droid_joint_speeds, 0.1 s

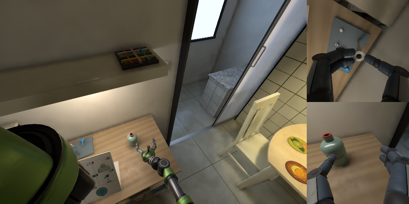R joints -45 9 59 101 -30 -8, 497 242 107, 79 54 -31, 56 -83 0, 105, tips 0 -62 146, 12 61 147, -12 61 147. L joints 77 33 56 10 -50 165, 244 847 137, 0 0 -100, 42 91 0, 19, tips 0 23 129, 12 -13 131, -12 -13 131. Torso joints 761. Base. Camera 108 33 970, 66 25 -71, 36 -93 0

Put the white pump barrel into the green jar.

[0.00, 0.00, 0.00, 0.00, 0.00, 0.00, 0.16, 0.000, 0.000, 0.000, 0.000, 0.000, 0.000, 0.000, 0.000, 0.000, -0.01, -0.01, 0.03, -0.05, -0.02, 0.07, 0.87, 0.000, -0.024, -0.009, 0.000, -0.016, -0.003, 0.000, -0.017, -0.003, 0.000, 0.000, 0.000, 0.00]
